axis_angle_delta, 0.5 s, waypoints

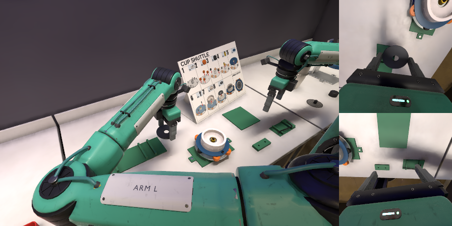R 419 -176 1022, 0 0 -100, 26 -97 0, 110. L 521 260 979, 0 0 -100, -100 -5 0, 75. Base. Camera 80 485 1471, 68 -36 -64, -47 -88 0

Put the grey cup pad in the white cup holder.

right position: 0.0 0.0 0.0
left position: -6.1 -11.7 0.4; rotation: -0.48 0.86 -0.20 0.2; gripper: 6.9
base: 0.0 0.0 0.0
